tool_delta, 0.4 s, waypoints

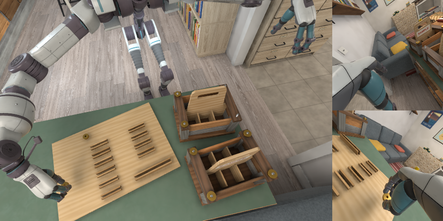R -488 705 62, 0 100 1, 67 1 -74, 17, tips 21 39 153, 34 77 155, 8 75 154. L 477 477 605, 1 100 0, -34 0 94, 119, tips 21 14 152, 30 -130 154, 6 -130 154. Camera 1523, -6 86 50, 100 7 0

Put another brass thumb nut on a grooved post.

R593539397500500478485t505533487i497482493m499485493 L500500500
